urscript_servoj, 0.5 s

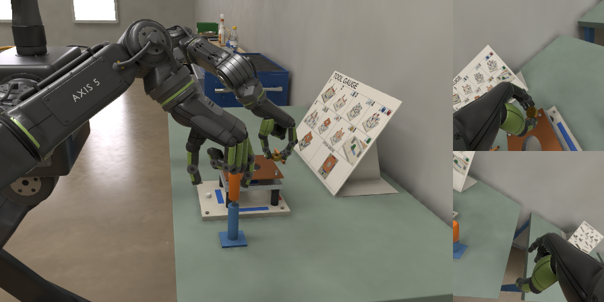R joints 81 88 -51 123 78 -91 47, 394 -401 247, 1 0 -100, 97 -26 1, 41, tips 15 9 124, 15 85 126, 7 44 74, -10 40 66, -22 39 60. L joints 104 -1 -101 72 70 -73 78, 571 -93 155, 0 0 -100, -100 1 0, 20, tips 15 -28 124, 24 -63 126, 6 -63 125, -10 -43 56, -22 -42 51. Torso joints 395. Base. Camera 318 -952 517, 14 92 -37, 99 -14 2
servoj([1.4210, 1.5328, -0.8867, 2.1427, 1.3627, -1.5843, 0.8157]) # right
rq_move(147) # right
set_thumb([0.015, 0.009, 0.124]) # right
set_index([0.015, 0.085, 0.126]) # right
set_middle([0.007, 0.044, 0.074]) # right
set_ring([-0.010, 0.040, 0.066]) # right
set_little([-0.022, 0.039, 0.060]) # right
servoj([1.8142, -0.0173, -1.7622, 1.2515, 1.2275, -1.2772, 1.3563]) # left
rq_move(201) # left
set_thumb([0.015, -0.028, 0.124]) # left
set_index([0.024, -0.063, 0.126]) # left
set_middle([0.006, -0.063, 0.125]) # left
set_ring([-0.010, -0.043, 0.056]) # left
set_little([-0.022, -0.042, 0.051]) # left
set_torso([0.395])
set_base([0.000, 0.000, 0.0000])

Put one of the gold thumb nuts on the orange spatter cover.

servoj([1.4207, 1.5342, -0.8871, 2.1426, 1.3630, -1.5830, 0.8149]) # right
set_thumb([0.014, 0.009, 0.124]) # right
set_little([-0.021, 0.039, 0.060]) # right
servoj([1.7950, 0.0250, -1.7621, 1.2967, 1.1878, -1.2299, 1.3993]) # left
rq_move(241) # left
set_thumb([0.016, -0.039, 0.122]) # left
set_index([0.024, -0.058, 0.124]) # left
set_middle([0.006, -0.058, 0.124]) # left
set_ring([-0.011, -0.042, 0.056]) # left
set_little([-0.021, -0.041, 0.052]) # left
set_base([0.000, 0.000, 0.0002])
